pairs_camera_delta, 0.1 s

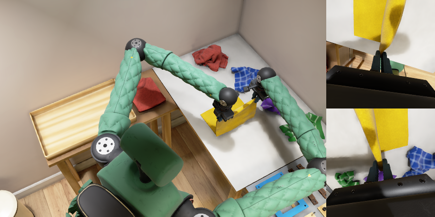R 483 -50 1811, -2 49 87, -50 -76 42, 13. L 287 50 1750, -3 49 87, 50 76 -41, 5. Base. Camera 1620, -4 -57 -82

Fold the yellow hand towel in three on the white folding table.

R: position x=+5 y=+16 z=+8 rotation rx=+4.4 ry=-2.4 rz=+1.5 grip=-6 | L: position x=+4 y=+14 z=+8 rotation rx=+4.3 ry=-2.0 rz=+1.2 grip=-2
